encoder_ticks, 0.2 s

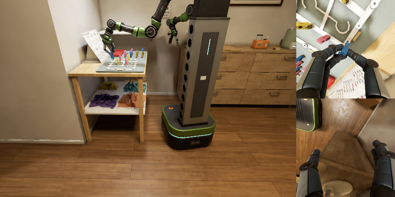R joints -23 55 21 -1 -116 4, 618 1 867, 2 -6 -100, 94 35 0, 126, tips 0 -75 146, 12 74 147, -12 74 147. L joints 71 18 87 -20 -78 -145, 223 725 868, 2 -13 -99, -29 95 -13, 0, tips 0 9 144, 12 -13 146, -12 -2 144. Torso joints 657. Base. Camera -1268 636 1188, 87 -15 -48, -17 -99 0
1782,2669,2289,2036,730,2096,126,0,-75,146,12,74,147,-12,74,147,2858,2248,3034,1826,1162,396,0,0,9,144,12,-13,146,-12,-2,144,657,0,0,2048

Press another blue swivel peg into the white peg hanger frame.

1782,2668,2291,2036,729,2096,126,0,-75,146,12,74,147,-12,74,147,2858,2242,3015,1822,1188,406,0,0,0,140,12,0,140,-12,0,143,657,0,0,2048
